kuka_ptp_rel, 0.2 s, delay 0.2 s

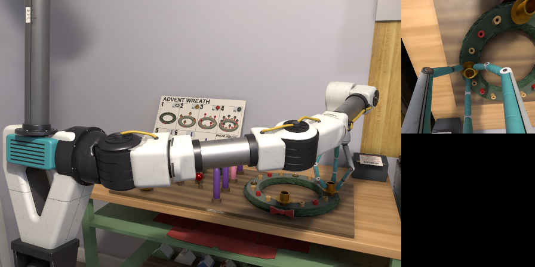R joints 107 67 -83 49 -97 102 106, 589 -629 922, 0 0 -100, 57 82 0, 30, tips 0 -21 199, 20 10 199, -18 9 198. Torso joints 231. Base. Camera -540 -656 1371, 89 38 -25, 39 -92 -1

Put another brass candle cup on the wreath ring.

PTP_REL {A1 -0.09, A2 -0.04, A3 0.24, A4 0.19, A5 -0.26, A6 0.24, A7 -24.98}
GRIP(29.0)
